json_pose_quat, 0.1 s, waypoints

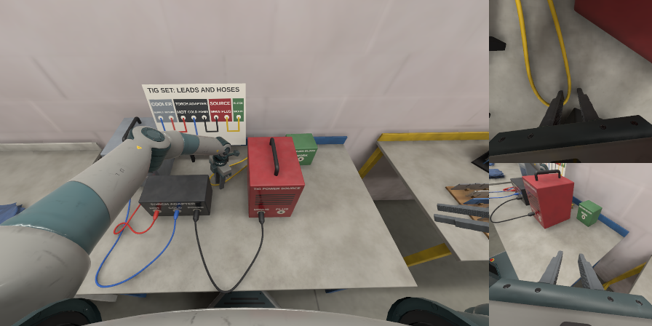R 379 -630 1102, 53 55 -64, 72 -70 -1, 39. L 667 130 835, -9 12 -99, -80 -60 0, 34. Base. Head 0 50. Camera 132 -4 1650, 64 0 -77, 0 -100 0
{"right": {"position": [0.379, -0.630, 1.102], "rotation": [0.168, -0.834, -0.351, -0.390], "gripper": 0.039}, "left": {"position": [0.667, 0.130, 0.835], "rotation": [0.033, -0.893, 0.444, 0.070], "gripper": 0.034}, "base": [0.000, 0.000, 0.000], "head": [-0.002, 0.873]}

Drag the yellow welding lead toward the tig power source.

{"right": {"position": [0.380, -0.629, 1.103]}, "left": {"position": [0.667, 0.130, 0.832], "rotation": [0.034, -0.893, 0.443, 0.070], "gripper": 0.000}, "head": [-0.017, 0.873]}
